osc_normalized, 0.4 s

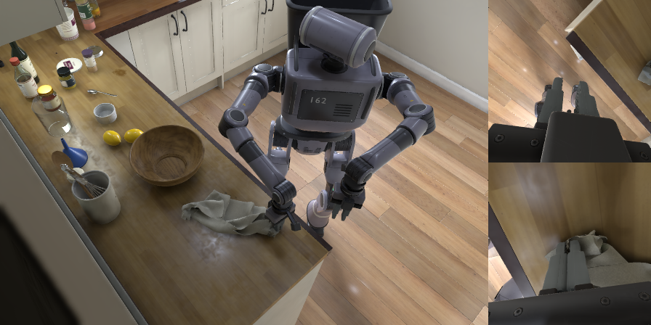R 552 -171 16, 1 -1 -100, 68 -74 1, 5. L 556 21 125, 12 -7 -99, -15 -99 5, 20. Camera 1218 -273 1193, -62 -2 -78, -7 100 2

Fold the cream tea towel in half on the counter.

[-0.004, -0.010, 0.017, 0.000, 0.000, 0.000, 1.00, 0.000, 0.000, 0.000, 0.000, 0.000, 0.000, 0.57]
